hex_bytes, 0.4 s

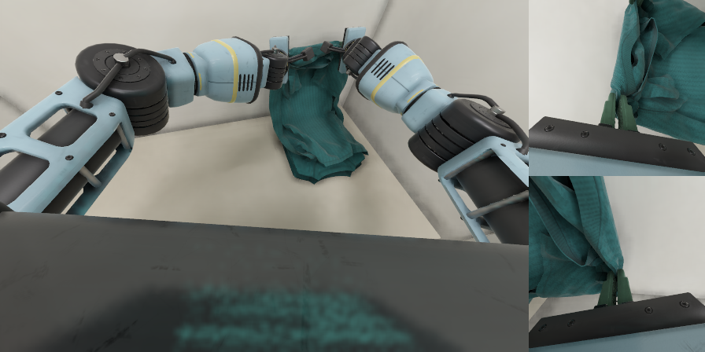R 273 280 709, 8 26 96, -8 -96 26, 5. L 70 280 649, 25 24 94, 7 96 -26, 7. Base. Camera 1374, 0 85 53, 100 0 0

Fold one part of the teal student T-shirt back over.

8197AA8487E6804804FFF7DE8548468127FE80DF1F800800800
